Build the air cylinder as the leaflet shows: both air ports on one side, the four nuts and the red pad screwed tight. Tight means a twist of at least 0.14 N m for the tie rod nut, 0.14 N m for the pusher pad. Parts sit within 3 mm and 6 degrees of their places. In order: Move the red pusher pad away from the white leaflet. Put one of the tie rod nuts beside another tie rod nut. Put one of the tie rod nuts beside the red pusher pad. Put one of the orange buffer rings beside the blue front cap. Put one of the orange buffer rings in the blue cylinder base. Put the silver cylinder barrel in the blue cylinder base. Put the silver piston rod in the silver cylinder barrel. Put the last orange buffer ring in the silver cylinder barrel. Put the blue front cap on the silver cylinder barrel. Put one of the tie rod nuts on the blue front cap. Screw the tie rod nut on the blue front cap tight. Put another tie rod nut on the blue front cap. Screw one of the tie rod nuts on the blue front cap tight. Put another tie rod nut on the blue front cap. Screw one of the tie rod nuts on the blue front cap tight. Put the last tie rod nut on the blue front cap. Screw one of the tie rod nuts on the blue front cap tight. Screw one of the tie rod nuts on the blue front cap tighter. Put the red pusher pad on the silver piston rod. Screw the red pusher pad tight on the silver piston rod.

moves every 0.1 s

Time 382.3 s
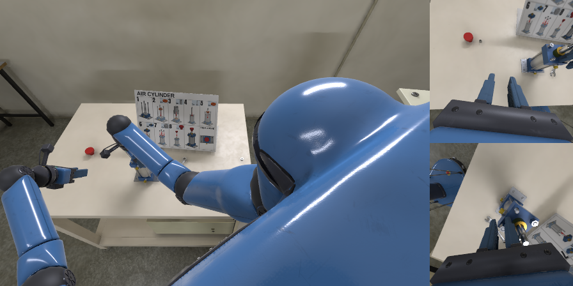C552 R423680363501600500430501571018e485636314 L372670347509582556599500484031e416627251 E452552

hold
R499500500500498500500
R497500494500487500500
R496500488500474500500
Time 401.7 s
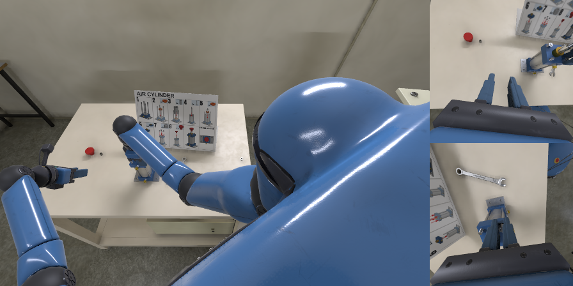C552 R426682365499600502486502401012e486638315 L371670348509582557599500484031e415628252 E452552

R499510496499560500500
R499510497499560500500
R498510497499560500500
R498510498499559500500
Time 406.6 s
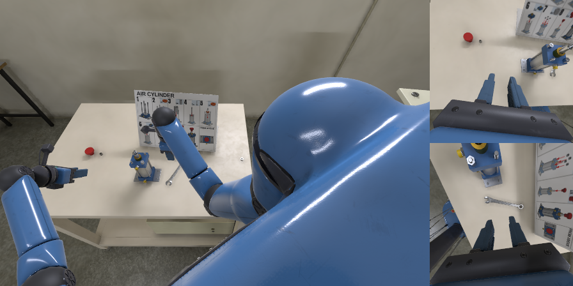C552 R456675370494600506505495600034e507648309 L372670347509582556599500484031e416627251 E452552

R560518512497511496500
R561517512497512497500
R560515513497512498500
R559515515498512498500
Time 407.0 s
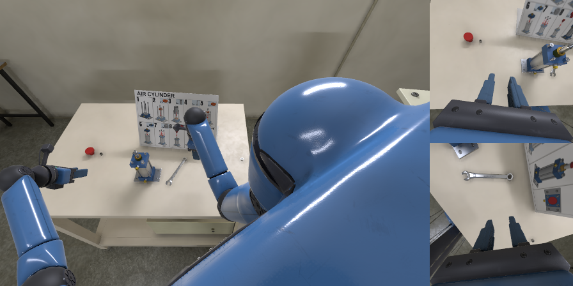C552 R486684377498600501525500597034e517651307 L372670347509582556599500484031e416628252 E452552

R559515517499512498500
R558515518499512499500
R558515518499511499500
R558517518500511499500
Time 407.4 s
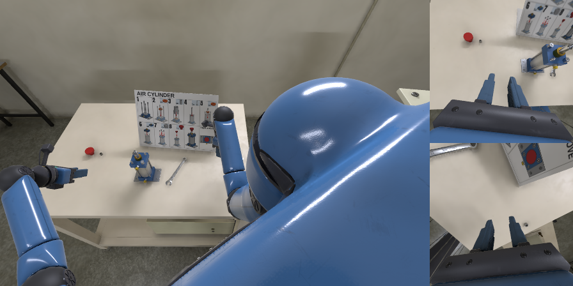C552 R512691385499600499543502590034e524651308 L372670347509582556599500484031e416627251 E452552

R556521515500512499500
R553525512500514499500
R544528510501516499500
R533530506501515499500
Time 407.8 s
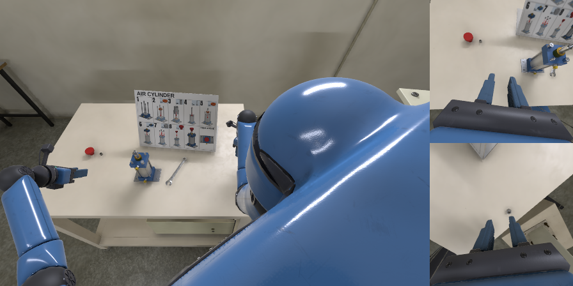C552 R533700390499600498559502581034e530650311 L372670347509582556599500484031e416627251 E452552

R518526503500510500500
R505520501500504500500
R500512501501501499500
R499505501
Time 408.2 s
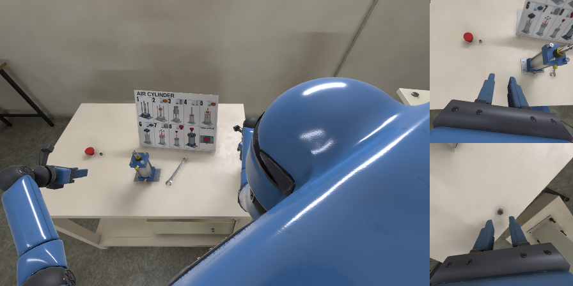C552 R540711391499600498568502573034e532650312 L372670347509582556599500484031e416627251 E452552

hold
hold
hold
hold
hold
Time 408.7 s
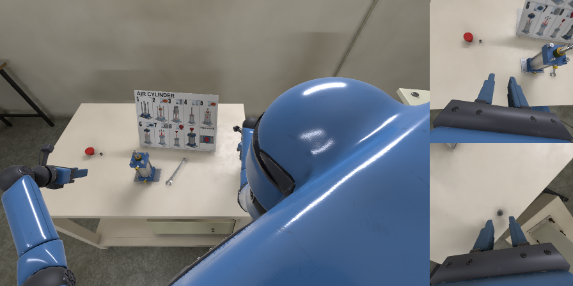C552 R540711391500600499568501573034e532650312 L372670347509582556599500484031e416627251 E452552

R499501501
R498501501
hold
hold
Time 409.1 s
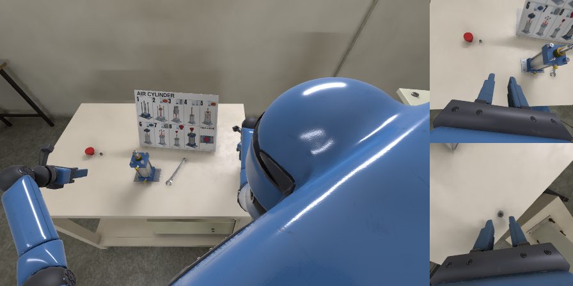C552 R539712391500600499568501573034e532649312 L372670347509582556599500484031e416627251 E452552

R500501500
R499509501
R497516503
R498516502
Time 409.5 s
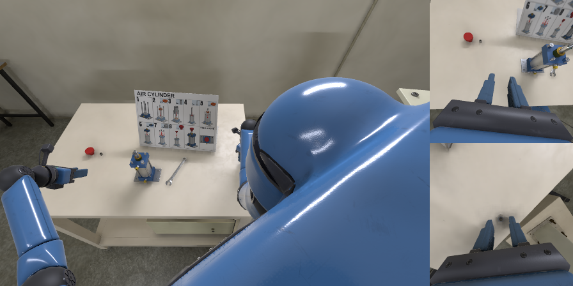C552 R538717392500600499568501573034e531649314 L372670347509582556599500484031e416628252 E452552

R499512501
R500507500
hold
hold
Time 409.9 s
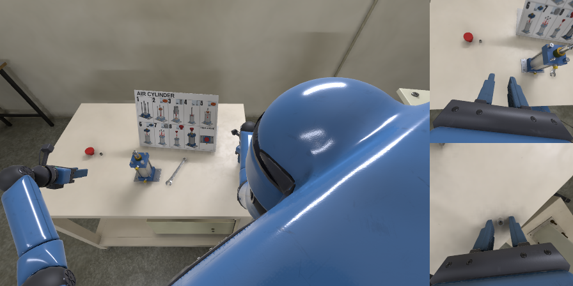C552 R538719392500600499568501573034e531649314 L372670347509582556599500484031e416627251 E452552

R500499499500500500466
hold
R500500500
hold
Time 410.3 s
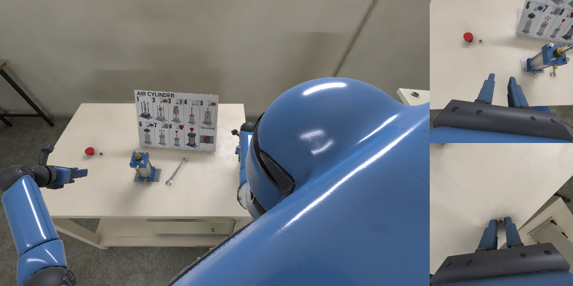C552 R538719392500600499568501573014e531649314 L372670347509582556599500484031e416627251 E452552

hold
hold
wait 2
R500483500
R502468501500496500500
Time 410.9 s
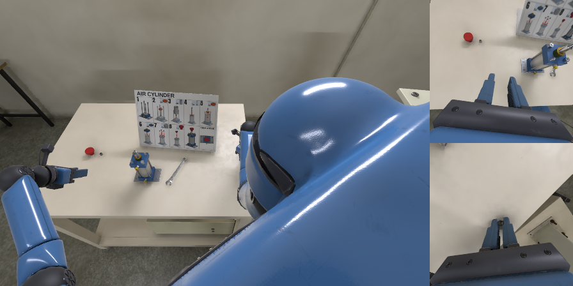C552 R538716392500600499568501573012e531649313 L372670347509582556599500484031e416627251 E452552

R509466501500480500500
R518470502500464501500
R525474504500457501500
R529478504500456500500
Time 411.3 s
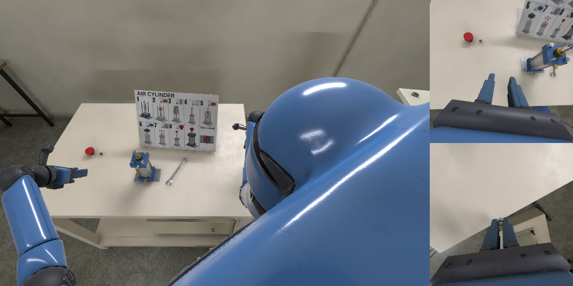C552 R546703394499600500528501596012e534648315 L372670347509582556599500484031e416627252 E452552

R533481504500457500500
R535482505500457500500
R538484505500457500500
R540485504500457500500
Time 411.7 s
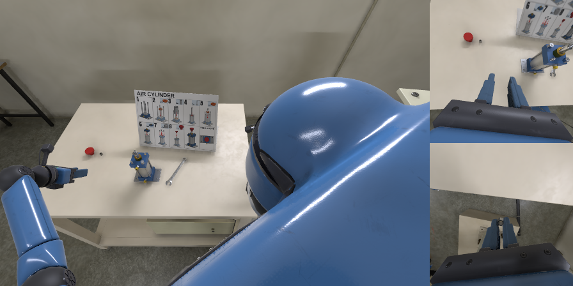C552 R561695396499600499463500593012e540646319 L372670347509582556599500484031e416627251 E452552

R541485504500457500500
R541485504500457499500
R541484504500457499500
R540484504500456500500
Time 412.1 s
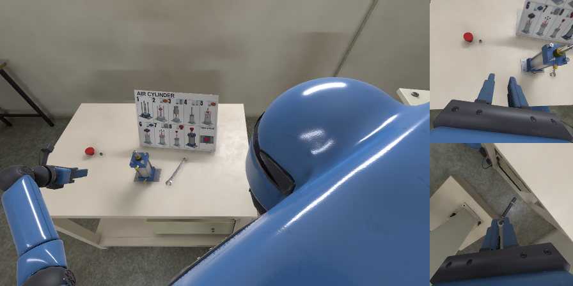C552 R579688397500600499413500550012e548641325 L372670347509582556599500484031e416627251 E452552

R539484504500456500500
R538484504501456500500
R537484503501455500500
R538484503500455500500
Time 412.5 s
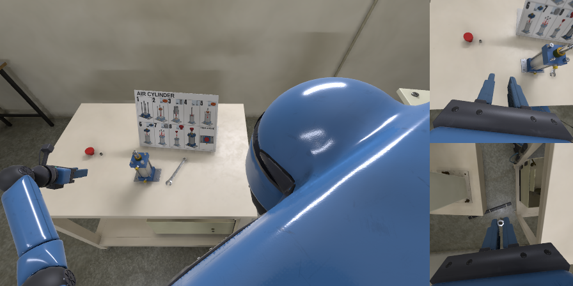C552 R597681399499600500401499484012e558634331 L372670347509582556599500484031e416627251 E452552

R540483503500455500500
R539483502501456500500
R535485501501461499500
R529488500501466499500
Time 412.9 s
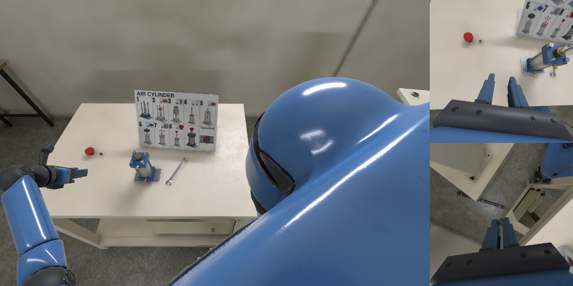C552 R613674400500600500431500427012e568625335 L372670347509582556599500484031e415627251 E452552

R521491500500474499500
R513493500500483499500
R506496500500492500500
R502499500500498500500
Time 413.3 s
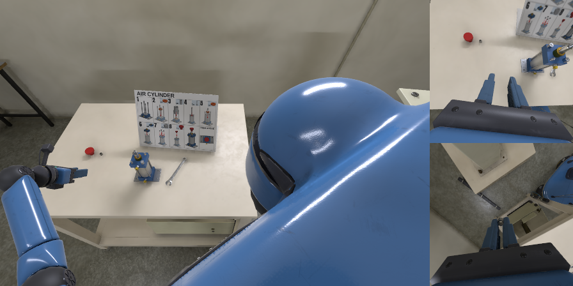C552 R620671400500600500455500411012e572620337 L372670347509582556599500484031e416627251 E452552

R500500500
hold
hold
B501501500
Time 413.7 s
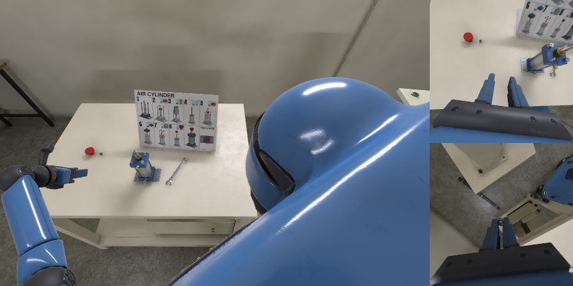C552 R620671400500600500455500411012e572621337 L372670347509582556599500484031e416627251 E452552

B503503500
B505505500
B507507500
B510510500
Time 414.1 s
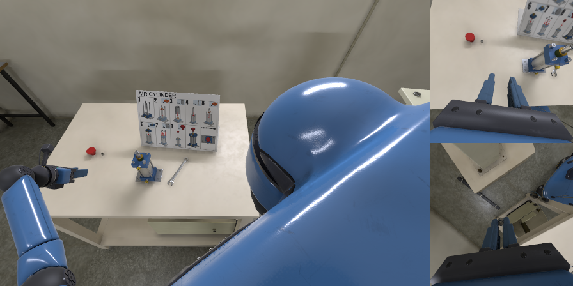C552 R620672400500600500455500411012e571621337 L371670347509582556599500484031e415628251 E452552

B512512500
B513513500
B515515500
B518517500
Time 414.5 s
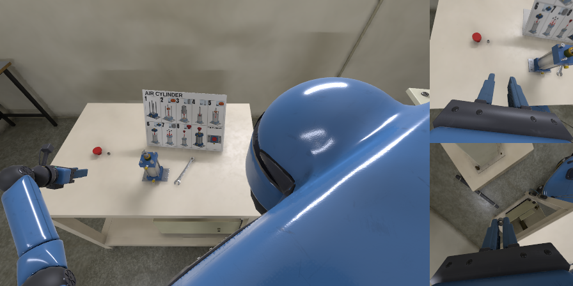C552 R620671400500600500455500411012e572621337 L372670347509582556599500484031e415627251 E452552

B520519499
B521521499
B522523500
B524524500
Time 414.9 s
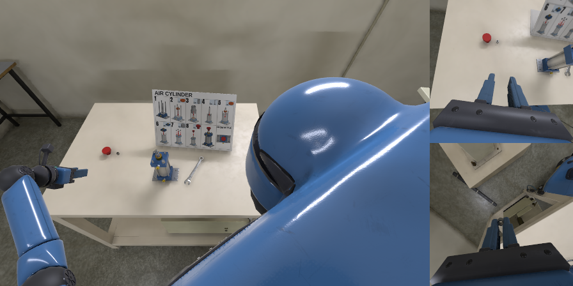C552 R620672400500600500455500411012e572621337 L372670347509582556599500484031e415627251 E452552

B526526500
B528528500
B529529500
B531530499
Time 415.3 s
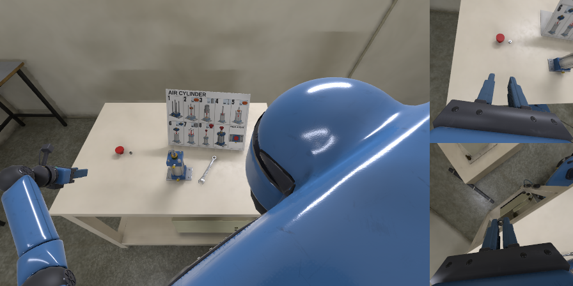C552 R620672400500600500455500411012e571621337 L371670347509582556599500484031e415628251 E452552

B532531499
B533532500
B534533500
B535535500
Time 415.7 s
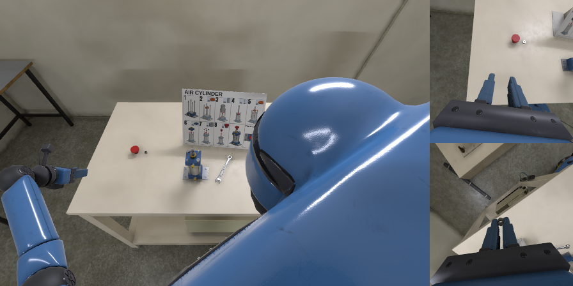C552 R620672400500600500455500411012e572621337 L372670347509582556599500484031e415627251 E452552

B535536500
B536536500
B537536499
B538537499
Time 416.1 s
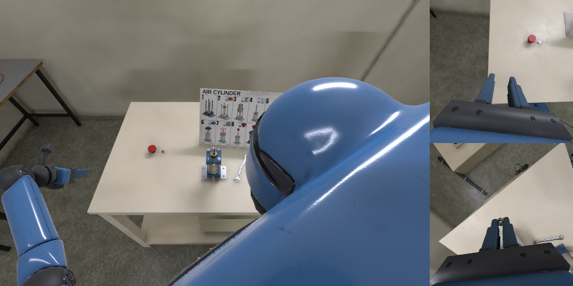C552 R620671400500600500455500411012e572621337 L372670347509582556599500484031e416627252 E452552

B538538500
B538538500
B538538499
B538538499
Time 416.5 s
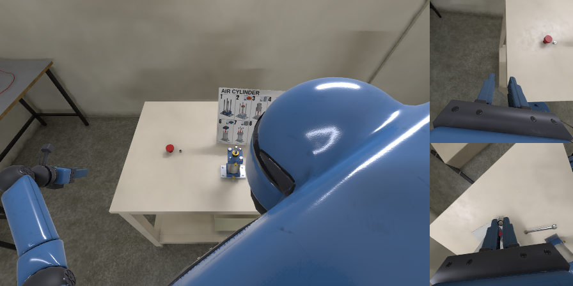C552 R620671400500600500455500411012e572621337 L372670347509582556599500484031e416627251 E452552

B538538500
B538538500
B538537500
B538537500
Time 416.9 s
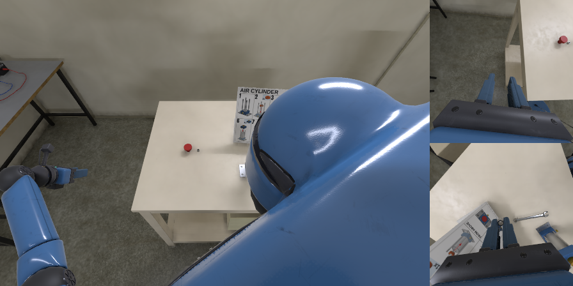C552 R620671400500600500455500411012e572621337 L372670347509582556599500484031e416627252 E452552

B537536499
B536536499
B535535500
B534534500
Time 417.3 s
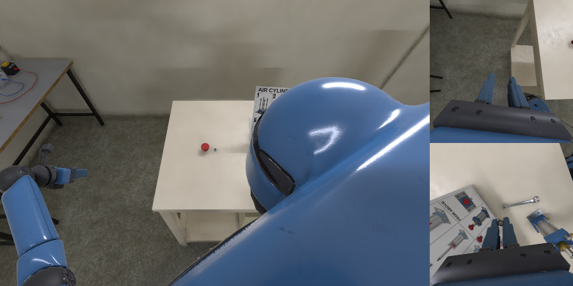C552 R620671400500600500455500411012e569621337 L372670347509582556599500484031e413627251 E452552

B533533500
B532532500
B531531499
B530529499
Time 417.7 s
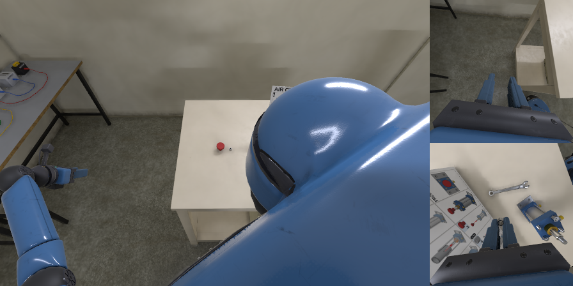C552 R620671400500600500455500411012e572621337 L372670347509582556599500484031e416627251 E452552

B529528500
B527526500
B525525500
B523523500
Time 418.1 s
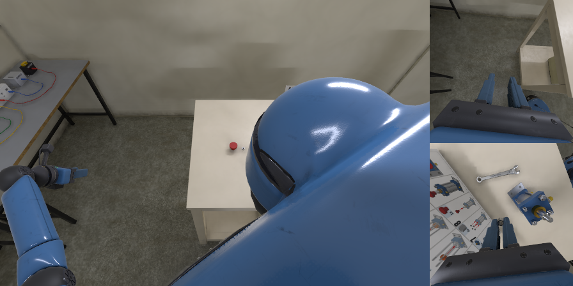C552 R620671400500600500455500411012e572621337 L372670347509582556599500484031e416627251 E452552

B522522500
B520520499
B518518499
B516516500
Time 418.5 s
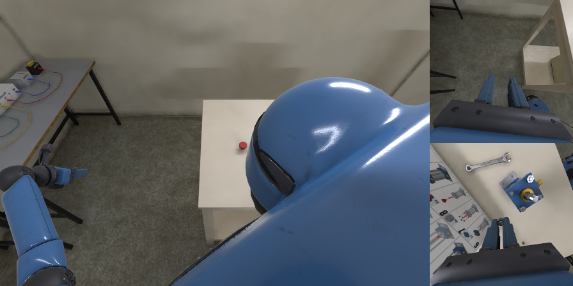C552 R620671400500600500455500411012e572621337 L372670347509582556599500484031e416627252 E452552

B515514500
B513512500
B510510500
B508508500
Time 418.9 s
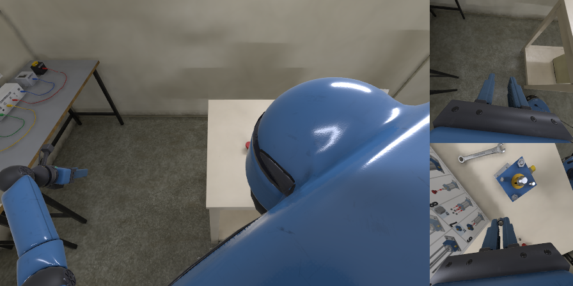C552 R620671400500600500455500411012e572621337 L372671347509582556599500484031e416627251 E452552

B506506500
B504504500
hold
hold
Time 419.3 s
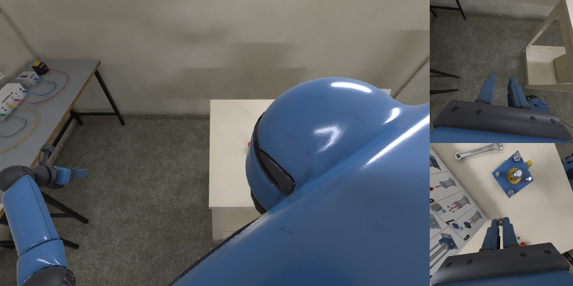C552 R620671400500600500455500411012e572621337 L372670347509582556599500484031e416627252 E452552

hold
hold
hold
hold
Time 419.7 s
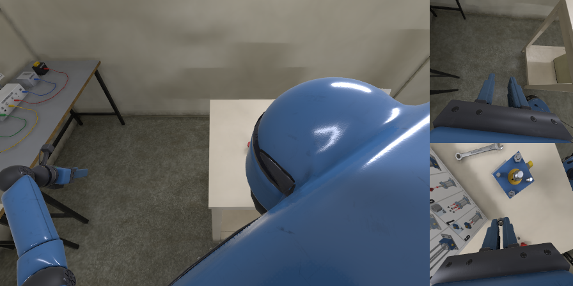C552 R620672400500600500455500411012e572621337 L372670347509582556599500484031e415627251 E452552

R510499493500502500500
R522500487500505500500
R530500481500507500500
R533501477500507500500
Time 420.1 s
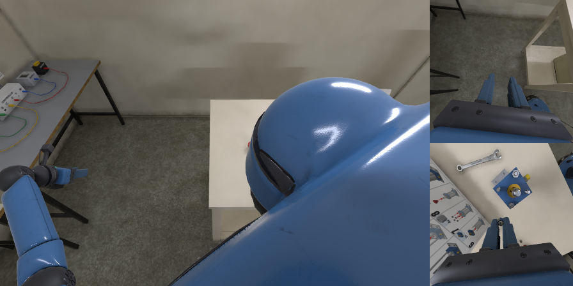C552 R629671395500600500449500414012e577619335 L372670347509582556599500484031e416627251 E452552

R530503479500506500500
R522505484500504500500
R510507492500502500500
R502509498
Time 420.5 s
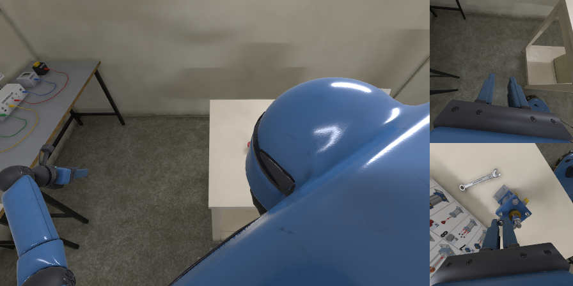C552 R638673388500600500443500418012e581617332 L371670347509582556599500484031e415628252 E452552

R499507500
R500503500
hold
hold
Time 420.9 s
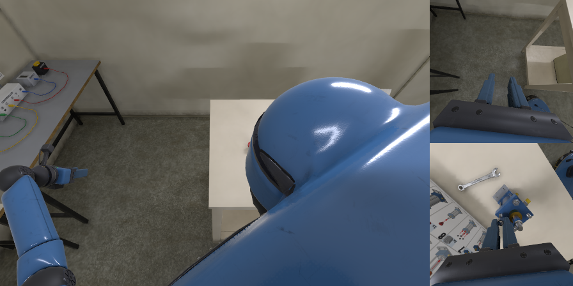C552 R638676388500600500443500418012e581617332 L372670347509582556599500484031e416627251 E452552

R500500499
hold
hold
hold
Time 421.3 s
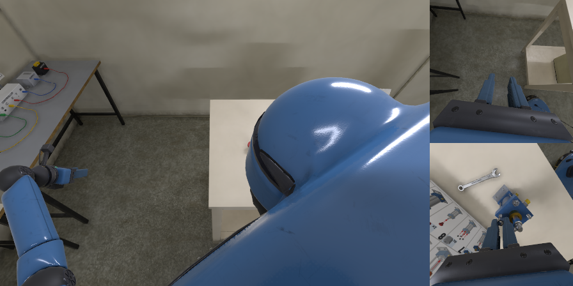C552 R638676388500600500443500418012e581617332 L372670347509582556599500484031e416628252 E452552

R500502500
R501505499
hold
hold
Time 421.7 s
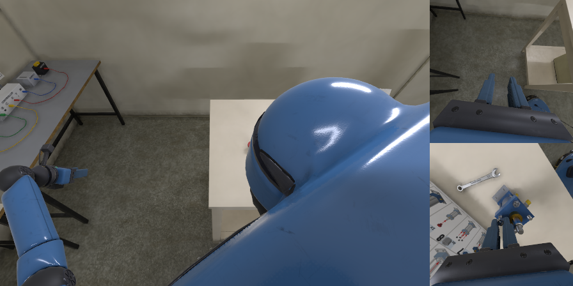C552 R638677388500600500443500418012e581617332 L372670347509582556599500484031e416627251 E452552

hold
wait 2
R500500500
R500501500
R500505500
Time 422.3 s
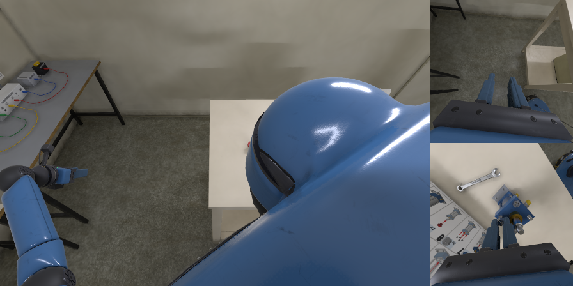C552 R638678388500600500443500418012e581617332 L372670347509582556599500484031e416627251 E452552

R500508500
hold
hold
R499500500
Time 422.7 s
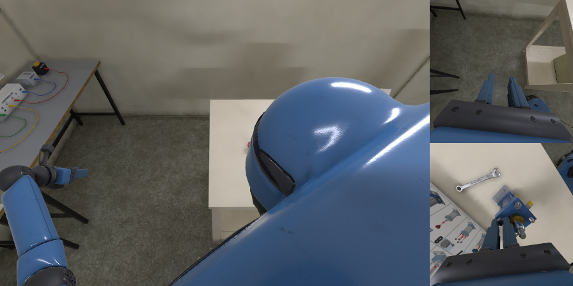C552 R638680388500600500443500418012e581617332 L372670347509582556599500484031e415627251 E452552

hold
hold
R499500500
R500501500500504500500
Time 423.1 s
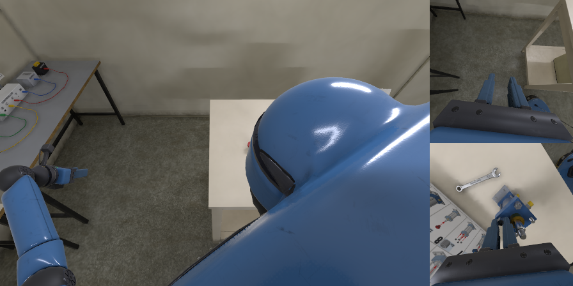C552 R638680388500600500443500418012e581617332 L372670347509582556599500484031e415627251 E452552

R501502500500523500500
R502502501500544500500
R502502501500552500500
R502502501500553500500
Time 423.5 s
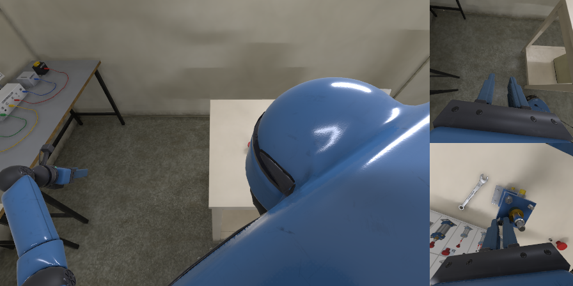C552 R639680389500600500413500451012e582616333 L372670347509582556599500484031e416628252 E452552

R503502500500554500500
R503502499500554500500
R503502499500554500500
R502502498500554500500
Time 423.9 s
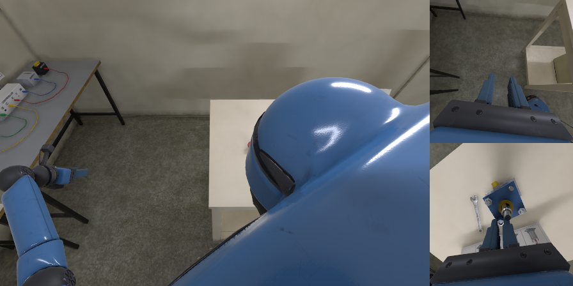C552 R641680389500600500408500540012e584614334 L372670347509582556599500484031e416628252 E452552

R502502497500554500500
R501502497500554500500
R501502497500554500500
R500502496500554500500
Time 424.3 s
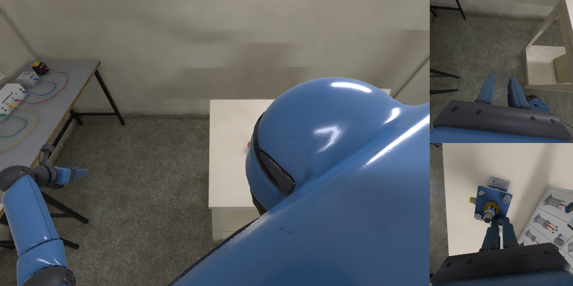C552 R642680388500600500468500595012e584614333 L372670347509582556599500484031e416627252 E452552

R500502496500554500500
R499502496500554501500
R498502496500554500500
R498502497500551500500
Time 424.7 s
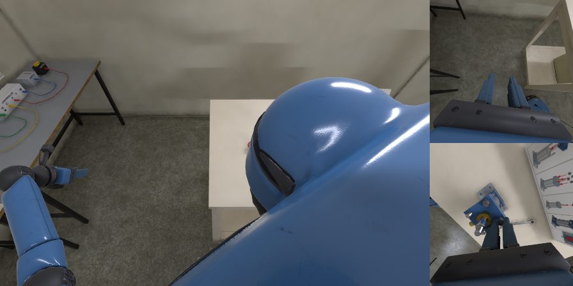C552 R642680386500600500548500588012e583616332 L372670347509582556599500484031e416627252 E452552

R498502498500531500500
R499502499500511500500
hold
hold
